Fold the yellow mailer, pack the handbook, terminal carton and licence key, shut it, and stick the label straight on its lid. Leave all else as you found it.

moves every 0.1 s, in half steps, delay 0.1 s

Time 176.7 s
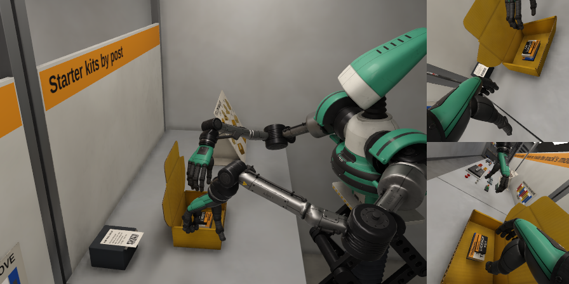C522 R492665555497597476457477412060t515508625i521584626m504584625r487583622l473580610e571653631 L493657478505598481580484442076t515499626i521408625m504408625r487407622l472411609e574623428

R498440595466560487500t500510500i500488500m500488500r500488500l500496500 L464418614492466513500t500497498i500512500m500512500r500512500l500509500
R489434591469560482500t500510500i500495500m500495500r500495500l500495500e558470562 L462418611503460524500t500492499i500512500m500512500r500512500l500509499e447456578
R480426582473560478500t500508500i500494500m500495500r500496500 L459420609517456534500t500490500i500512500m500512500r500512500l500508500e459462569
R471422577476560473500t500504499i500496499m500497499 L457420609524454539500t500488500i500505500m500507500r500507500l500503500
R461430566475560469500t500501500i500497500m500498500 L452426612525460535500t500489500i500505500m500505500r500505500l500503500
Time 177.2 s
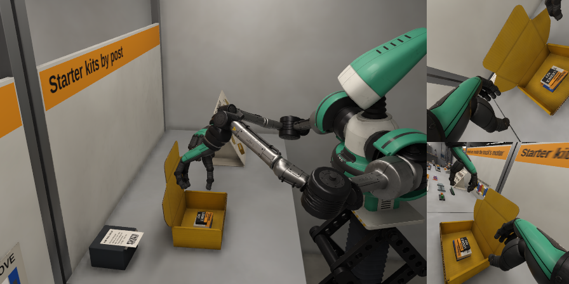C522 R489649577491588454417468455033t515523625i521571626m504571626r487571622l472572609e583646645 L483636507495598482596500472047t515488624i521427625m504427625r487426622l473427609e561613448

R453444555477558469500t500504499i500497499m500499499 L448432613524468525500t500489500i500503500m500503500r500503500
R444474534481556468500t501512498i500494499m500497499 L443448611520482509500t500493499i500507499m500504499
R436500515486552470500t500501500i500501500m500501500 L441458608516494498500t500499500i500501500m500501500
R437518497488546471500t500497501i500502501m500501501 L446490591511502490500t500498500i500501500e496462626
R446526490491536477500 L456524571509504491500t501486497i500506498m500503499e505470602
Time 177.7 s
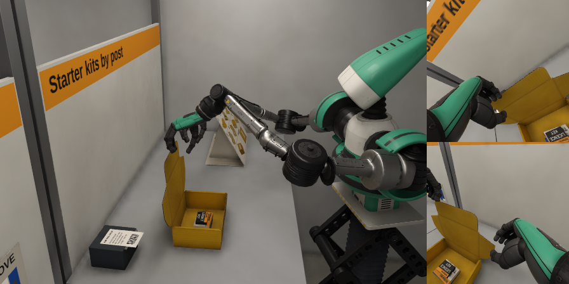C522 R475640587489582444401490504024t515529624i521567625m504569625r487570622l472572609e574643641 L470622535487599498599512492031t515477624i521432625m504431625r487430622l473428609e556605478

R466522489496524486500 L469546539505504495500t500498500i500499500m500500501e504488558
R484512490 L484554514m500499500e498506516
L494540499e495506493
Lm500499500e496510488
R502498500500500500500
